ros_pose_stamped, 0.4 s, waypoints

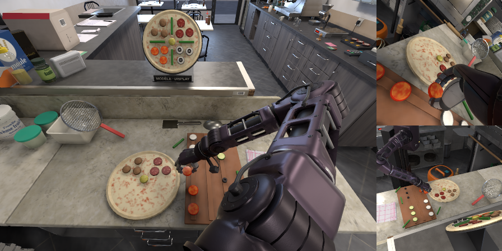R 324 -305 64, 0 0 -100, 81 59 0, 33, tips 12 17 104, 20 62 105, 5 62 105, -8 34 48, -18 35 44. Base. Head -48 44. Camera 103 -65 630, 48 -53 -70, -75 -67 0
pose: {position: {x: 0.3243, y: -0.3052, z: 0.0640}, orientation: {x: 0.455, y: 0.891, z: 0.002, w: 0.000}}
gripper: {position: 0.0327}
thumb: {thumb_x: 0.0122, thumb_y: 0.0167, thumb_z: 0.1043}
index: {index_x: 0.0198, index_y: 0.0619, index_z: 0.1051}
middle: {middle_x: 0.0050, middle_y: 0.0621, middle_z: 0.1055}
ring: {ring_x: -0.0083, ring_y: 0.0342, ring_z: 0.0481}
little: {little_x: -0.0183, little_y: 0.0347, little_z: 0.0435}
base: {forward: 0.0000, left: 0.0000, turn_left: 0.000}
head: {pan: -0.843, tilt: 0.775}

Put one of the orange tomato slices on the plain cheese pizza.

pose: {position: {x: 0.4193, y: -0.1720, z: 0.0673}, orientation: {x: 0.455, y: 0.890, z: 0.001, w: 0.000}}
gripper: {position: 0.0182}
thumb: {thumb_x: 0.0133, thumb_y: 0.0280, thumb_z: 0.1021}
index: {index_x: 0.0192, index_y: 0.0565, index_z: 0.1042}
middle: {middle_x: 0.0049, middle_y: 0.0553, middle_z: 0.1031}
ring: {ring_x: -0.0083, ring_y: 0.0338, ring_z: 0.0486}
little: {little_x: -0.0180, little_y: 0.0348, little_z: 0.0435}
